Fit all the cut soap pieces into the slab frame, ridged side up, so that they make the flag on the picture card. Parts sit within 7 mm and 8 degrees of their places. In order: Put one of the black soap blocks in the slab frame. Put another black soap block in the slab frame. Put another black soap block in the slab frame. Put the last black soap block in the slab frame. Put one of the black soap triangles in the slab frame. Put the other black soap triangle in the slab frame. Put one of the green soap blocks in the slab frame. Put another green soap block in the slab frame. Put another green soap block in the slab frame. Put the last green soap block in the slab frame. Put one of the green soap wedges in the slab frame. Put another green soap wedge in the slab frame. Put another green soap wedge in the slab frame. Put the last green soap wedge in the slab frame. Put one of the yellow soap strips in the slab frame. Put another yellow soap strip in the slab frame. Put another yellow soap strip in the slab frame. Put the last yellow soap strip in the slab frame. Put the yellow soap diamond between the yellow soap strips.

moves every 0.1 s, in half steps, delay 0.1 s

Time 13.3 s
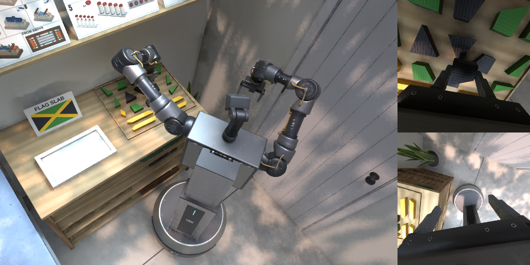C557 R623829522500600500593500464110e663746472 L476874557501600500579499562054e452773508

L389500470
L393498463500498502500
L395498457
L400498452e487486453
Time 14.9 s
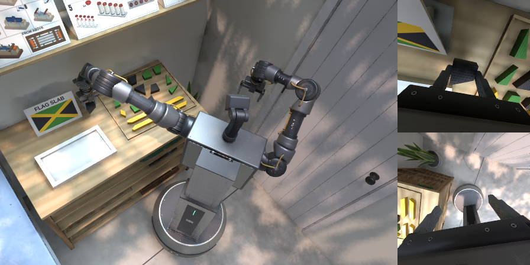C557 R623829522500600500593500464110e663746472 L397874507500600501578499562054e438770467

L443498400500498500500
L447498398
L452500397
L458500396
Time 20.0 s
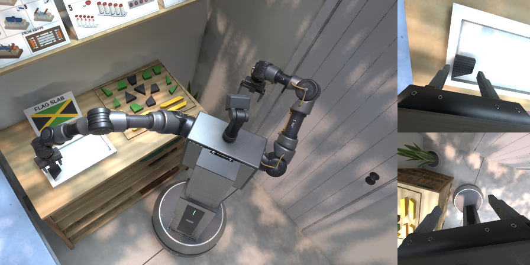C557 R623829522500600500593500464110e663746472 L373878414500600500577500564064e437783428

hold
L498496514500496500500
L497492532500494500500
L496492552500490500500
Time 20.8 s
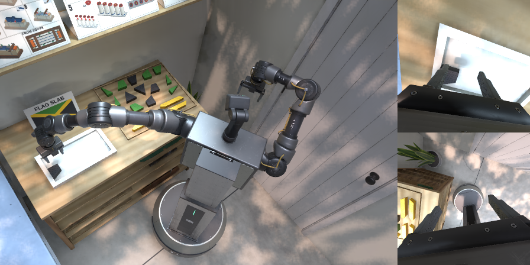C557 R623829522500600500593500464110e663746472 L372877431500600500569500572068e436780435

L504498612500478500500
L508498613500478500500
L513498611500480500500
L517500612500480500500
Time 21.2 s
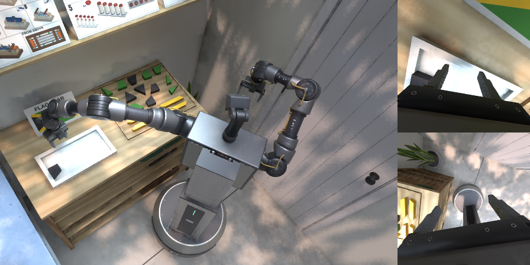C557 R623829522500600500593500464110e663746472 L374877457500600500556501583068e434779446

L521500609502480500505
L525500607502480500500
L532500606500480500503
L536500607500478498500
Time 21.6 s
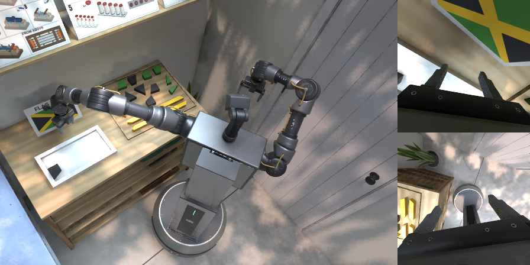C557 R623829522500600500593500464110e663746472 L379877479499600500544500590073e434778455

L540500604500478498500
L543500602500480500500
L547500601500480500500
L551500599502480500500
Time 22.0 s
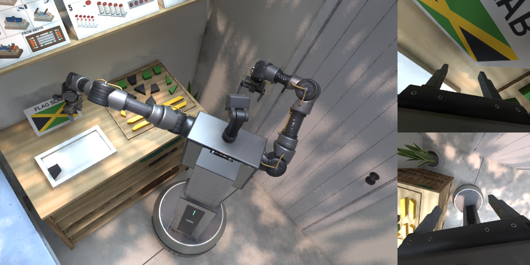C557 R623829522500600500593500464110e663746472 L388877500500600499530501595071e434779464

L555500598502480500500
L560500597500480500504
L563500591500480500500e498520540
L567502588500480500500
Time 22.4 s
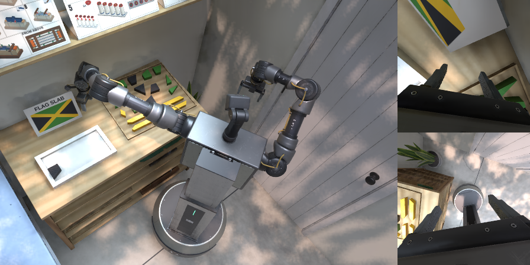C557 R623829522500600500593500464110e663746472 L400877519499600500516501599075e434781472

L573502587500480498497
L576500581500478498500
L579498577500478500500
L583498574500480500500
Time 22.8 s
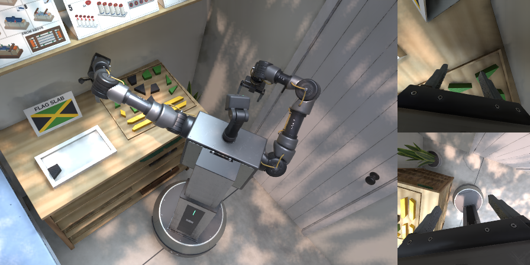C557 R623829522500600500593500464110e663746472 L413877534500600500502500600072e434785479

L586500572502480500500e510514550
L588500569502480500500e518500553
L589500563500480500500e523492558
L594500559500480498500e523498558
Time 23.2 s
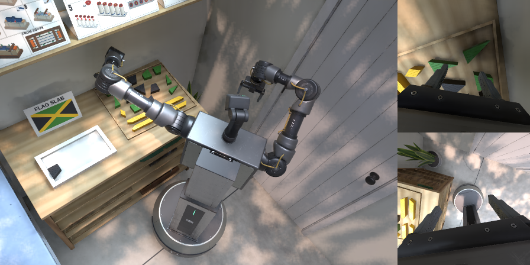C557 R623829522500600500593500464110e663746472 L433877550499600500486500599072e437787492

L598500558500478498500e529492557
L601498554500480498500e535484558
L602498549500480500500
L607498543502480500500
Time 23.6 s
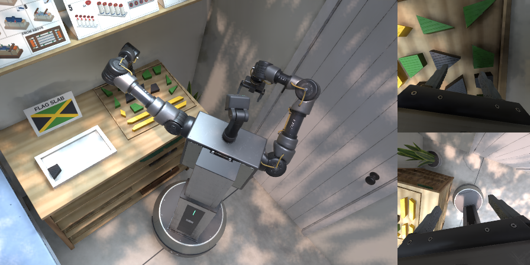C557 R622829522500600500593500464110e663746472 L450877559500600499474501596072e442785501

L607500537502480498500
L606502531502480498500
L605506527500480498500
L596510521500482498500
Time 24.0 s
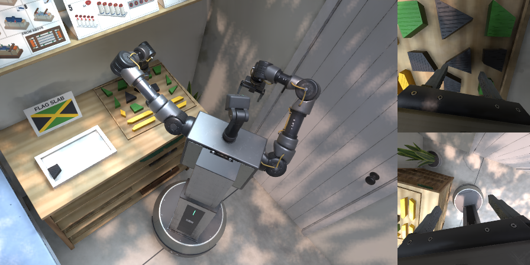C557 R623829522500600500593500464110e663746472 L475878567499600500458500591072e453782516

L581512513500486498500
L562512508500488498500
L542508505500492498500
L524504502
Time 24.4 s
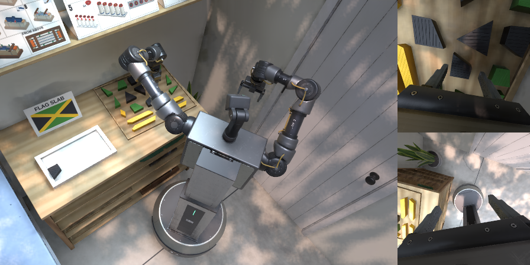C557 R623829522500600500593500464110e663746472 L487881569500600499450500587072e459781521

hold
L502498500502500500500
hold
hold
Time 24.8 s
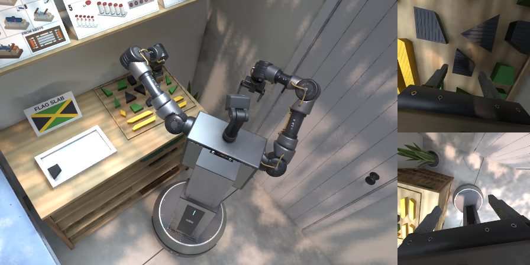C557 R623829522500600500593500464110e663746472 L489881569500600500450500586072e461781523

L498508500
L496516499
L498522500
L500524500
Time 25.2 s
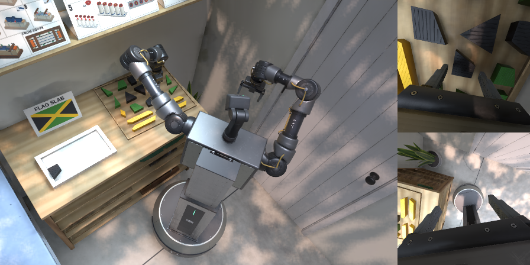C557 R623829522500600500593500464110e663746472 L489883569500600500450500586072e461781523

L500522500
L500516500
L500510500
hold
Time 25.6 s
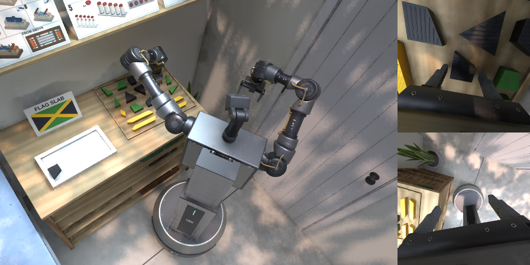C557 R623829522500600500593500464110e663746472 L489887569500600500450500586072e461784524

hold
L500500498500500500496
hold
hold
L500498500500500500496
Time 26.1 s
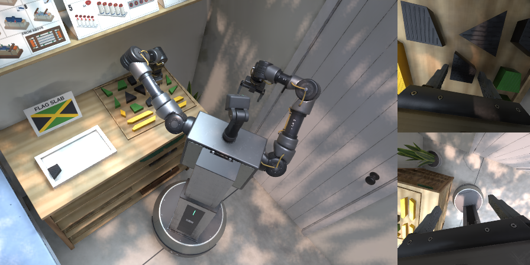C557 R623829522500600500593500464110e663746472 L489888569500600500450500586068e461784524

L500498500500500500496
L500500500500500500496
L500500500500500500496
L500500500500500500496
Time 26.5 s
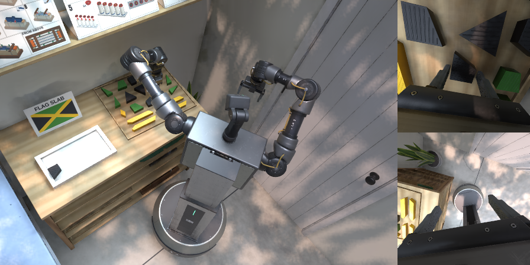C557 R623829522500600500593500464110e663746472 L489888569500600500450500586060e461784524

L500500500500500500496
L500500500500500500496
L502500500500500500496
L502498500500500500496
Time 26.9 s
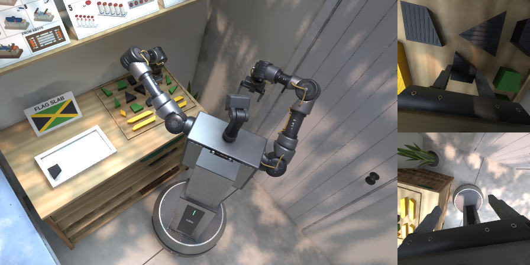C557 R623829522500600500593500464110e663746472 L489888569500600500450500586054e461784525

hold
hold
L500500498
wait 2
L500488500
L498474500
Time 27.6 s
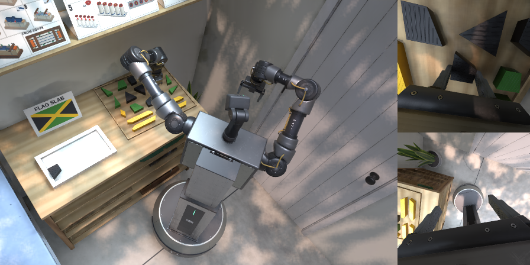C557 R623829522500600500593500464110e663746472 L489888569500600500450500586054e461784524

L500458500
L498450498
L489448494500496500500
L471456489500490500500
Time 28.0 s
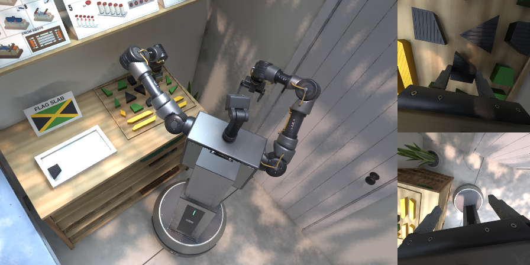C557 R623829522500600500593500464110e663746472 L489880569500600500450500586054e460780522

L452472482498482500500
L435488477500476500500
L418496467500470502500
L406498457500466502500e443524438
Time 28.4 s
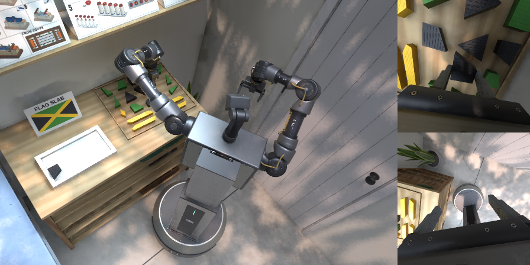C557 R623829522500600500593500464110e663746472 L480874566500600500440500580054e454780515

L405500450500464500500e452506434
L404500444500462500500e460496431
L407500437500462502500
L412500431500462502500
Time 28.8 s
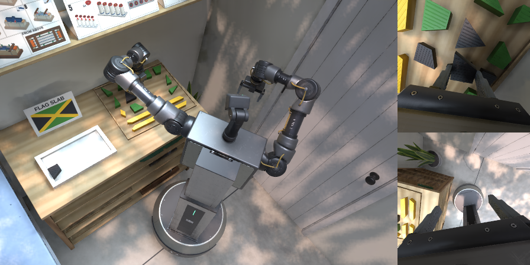C557 R622829522500600500593500464110e663746472 L460874557501600500422500563054e443783501

L417500426498462502500
L419498420498462502500
L426498415500462502500
L431498412500462500500
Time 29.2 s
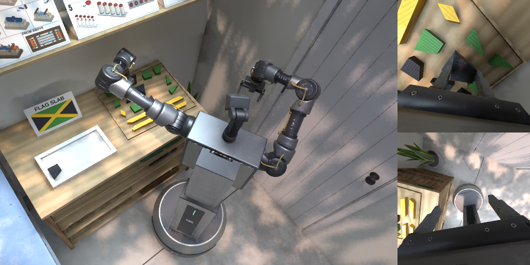C557 R622829522500600500593500464110e663746472 L443874542500600500408500540054e437781485

L438498407500462500500
L442496404500462500500
L449496403500462500500
L455496400498462500500
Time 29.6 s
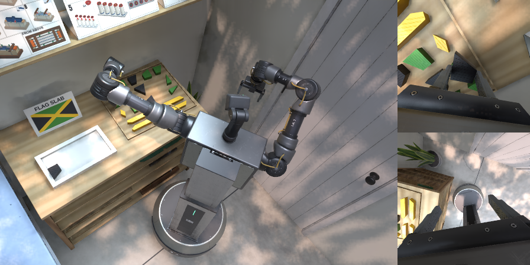C557 R623829522500600500593500464110e663746472 L430874524500600500401500514054e435776468

L464498397498464500500
L472498394500462500500
L478498393500462500500
L485498390500462500500
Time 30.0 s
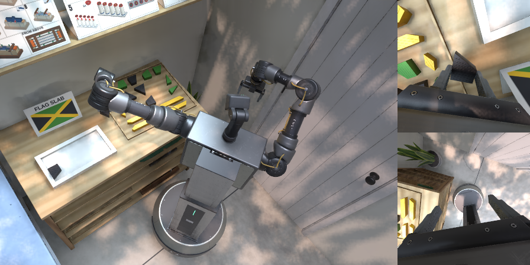C557 R623829522500600500593500464110e663746472 L422874503500600500401500487054e437772451

L493498390498464500500
L499498394498466500500
L502500423500474500500
L503502456500484500500
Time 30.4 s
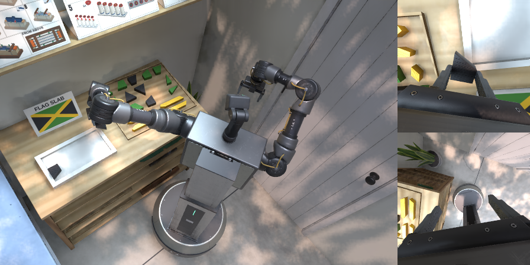C557 R623829522500600500593500464110e663746472 L419874479500600500408500460054e442770430

L504502476498492500500
L503502480498494500500
L503502480500492500500
L503500478500492500500
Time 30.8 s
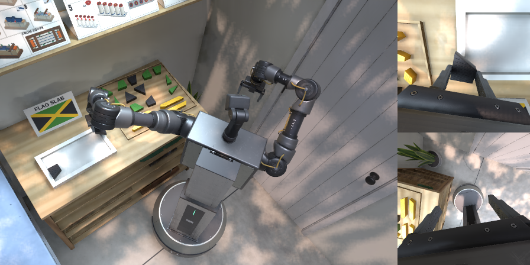C557 R622829522500600500593500464110e663746472 L420875473500600500411500454054e444770427

L506500477500492500500e510492487
L505506481500494500500e518456525
L505508483500494500500e530410590
L506502473500492500500e538394628
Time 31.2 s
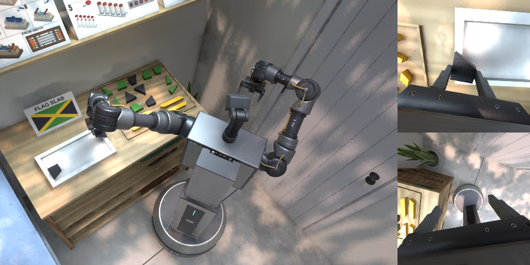C557 R622828522500600500593500464110e663746472 L421876469500600500414500449054e447761433

L511504453500484500500e531428596
L516510440502478500500e517468543
L513514441502480500500e507490517
L509510455500486500500e502494512
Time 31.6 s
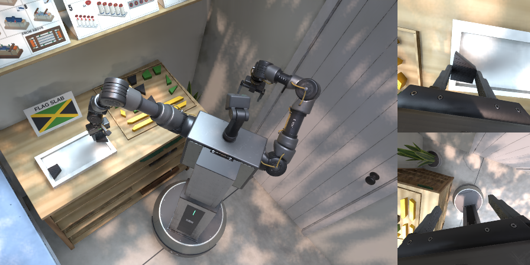C557 R623829522500600500593500464110e663746472 L423878460500600500420500440054e452752446

L505506479
hold
hold
hold
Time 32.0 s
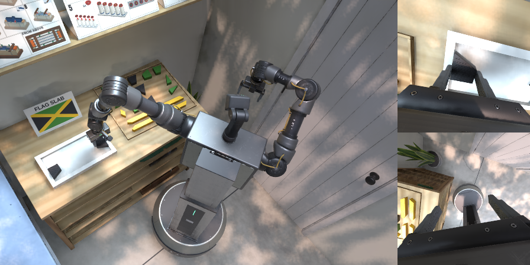C557 R623829522500600500593500464110e663746472 L424879456500600500423500436054e451752447

L500498498
hold
L500500500
L502502500e498500512
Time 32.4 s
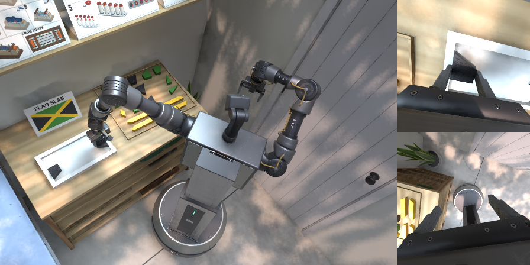C557 R623829522500600500593500464110e663746472 L424879455500600500423500436054e451752447

L502506498e497502520
L503514496e493506521
L502520498
L502522500e484514510
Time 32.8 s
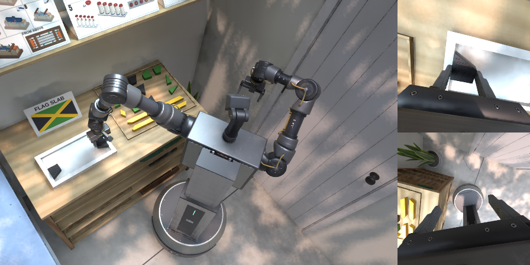C557 R623829522500600500593500464110e663746472 L424880455500600500423500436054e451752450

L500522500
L500518500
L502512502
L502506502
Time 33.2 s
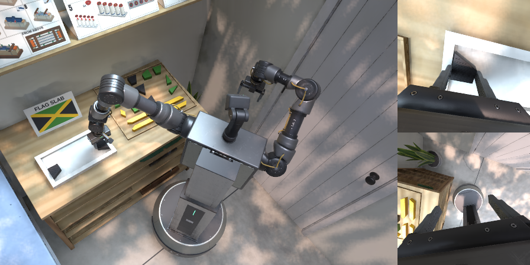C557 R623829522500600500593500464110e663746472 L424885455501600500423500436054e447756451

L501502504
hold
hold
L500498502
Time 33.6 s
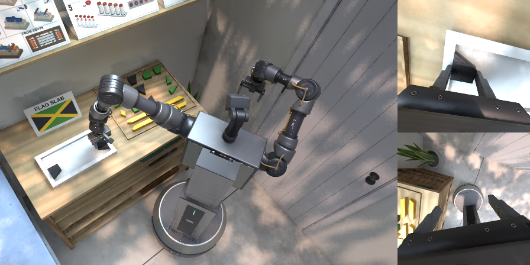C557 R623829522500600500593500464110e663746472 L424886456500600500423500436054e447756451

hold
hold
hold
L502500498
L502500498500500500514
